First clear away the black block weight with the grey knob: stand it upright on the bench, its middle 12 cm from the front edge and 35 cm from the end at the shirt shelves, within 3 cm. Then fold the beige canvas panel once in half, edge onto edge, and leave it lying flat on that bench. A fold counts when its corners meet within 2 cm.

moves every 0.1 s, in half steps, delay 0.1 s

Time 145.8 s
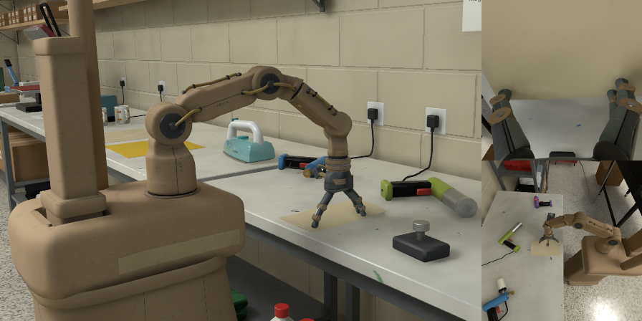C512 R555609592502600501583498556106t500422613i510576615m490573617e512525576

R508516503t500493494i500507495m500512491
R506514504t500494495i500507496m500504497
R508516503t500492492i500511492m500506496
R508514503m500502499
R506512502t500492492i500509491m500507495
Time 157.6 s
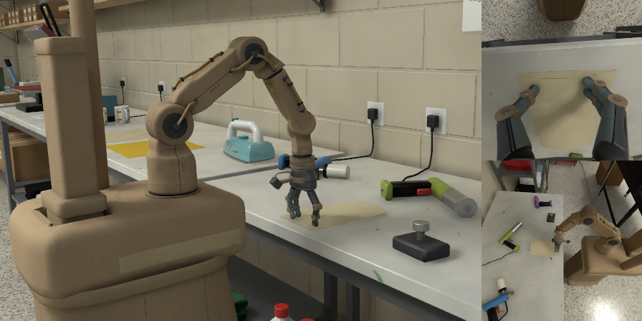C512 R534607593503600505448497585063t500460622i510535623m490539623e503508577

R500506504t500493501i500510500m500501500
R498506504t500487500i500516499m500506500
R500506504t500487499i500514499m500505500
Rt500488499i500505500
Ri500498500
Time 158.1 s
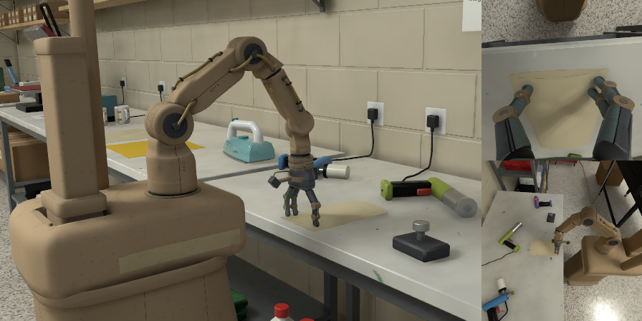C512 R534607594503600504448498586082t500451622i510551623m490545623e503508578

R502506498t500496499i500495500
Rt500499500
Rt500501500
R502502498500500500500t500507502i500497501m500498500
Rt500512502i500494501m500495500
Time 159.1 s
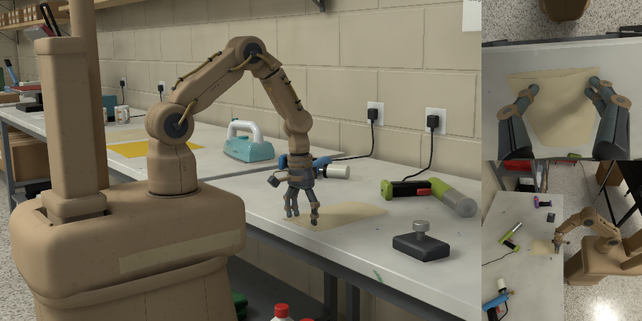C512 R534606594505600502448501586067t500460623i510544623m490540624e502508578

R502498498494500496500
R502496498492500495500m500500499
R500496500492500495500i500498500
R500494500490500495500i500498500
R502492500489500493500i500498500
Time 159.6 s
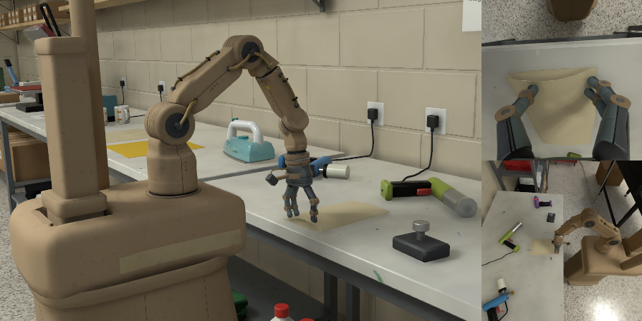C512 R534606594508600496448508585067t500459622i510542623m490540623e501507580

R502492500492500495500
R502492500494502496500t500494500i500505500m500506500
R502492500494502496500t500493500i500507500m500508500
R500492498496500498500
R500490498
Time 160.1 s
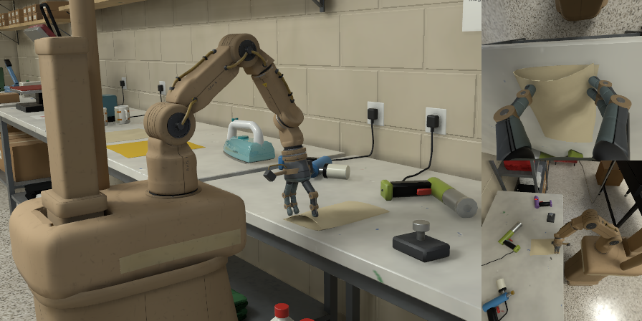C512 R534603594513598488449518585077t500454622i510545623m490545623e498506583

R502486498502500502500
R502484498504500502500t500499500
R502484498506500504500
R502490500
R502496500
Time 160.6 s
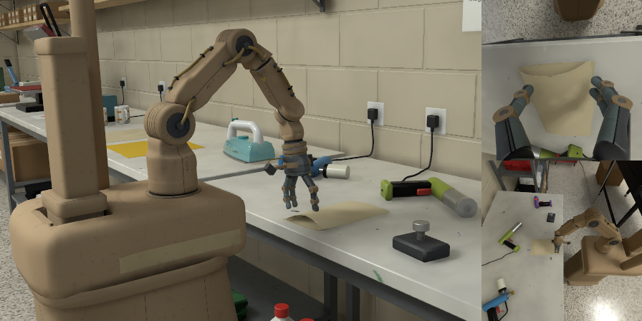C512 R533599594512599490449514585081t500452622i510547623m490547623e497504581

hold
hold
R502488500t500497500i500503500m500503500
R504474502t500492500i500508500m500508500
R507456508500502502500t500489500i500513500m500514500
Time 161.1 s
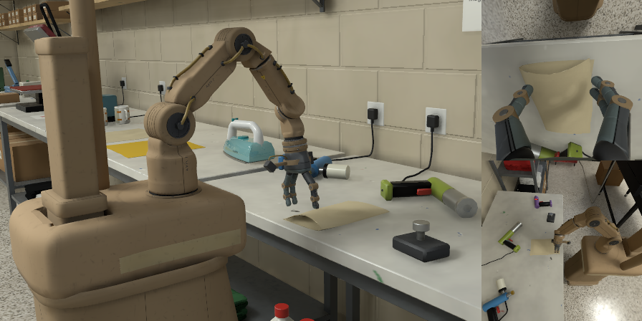C512 R534598595511599491449514585082t500451622i510548623m490548623e496503580

R507440516502506506500t500485498i500516497m500516498
R508434527505516512500t500482494i500518494m500518494
R507434538505524516500t500482491i500518490m500518490
R507440542507524518500t500480487i500520488m500519488
R507448540507522518500t500480485i500520486m500520486
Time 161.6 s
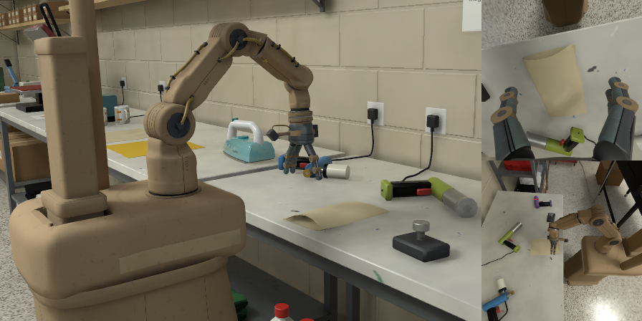C512 R535582601503600492458508590106t500430618i510570619m490570619e494500579

R506464528505516514500t500482484i500517487m500517487
R503478516505510510500t500489489i500512489m500512489
R502490506502506506500
hold
Rm500502498
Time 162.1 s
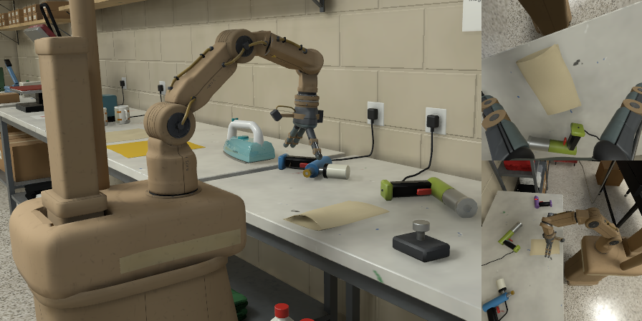C512 R535573608491600497470500595106t500408601i510592602m490591603e497504581

hold
Rt500498498
hold
hold
hold
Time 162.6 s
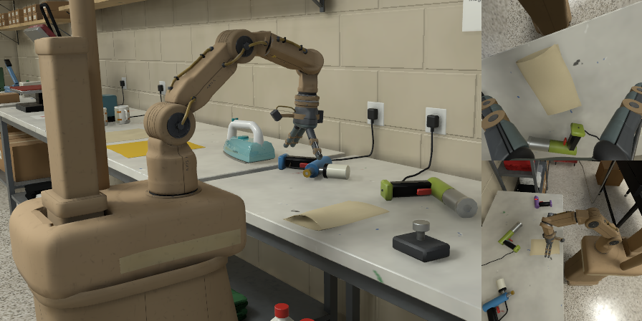C512 R535573608491600497470500595106t500407600i510592603m490593601e497504581

hold
hold
hold
hold
hold
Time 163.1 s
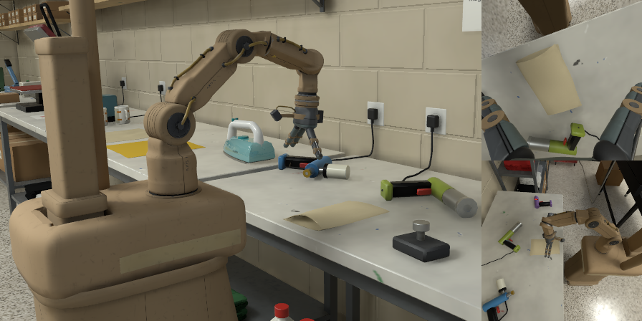C512 R535573608491600497470500595106t500407599i510592603m490593601e497504581

hold
hold
hold
hold
hold
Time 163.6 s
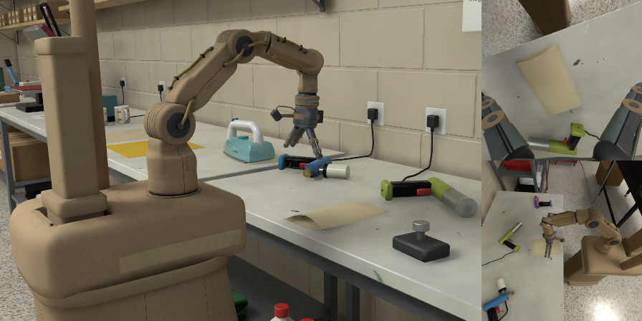C512 R535573608491600497470500595106t500407599i510592603m490593601e497504581

done
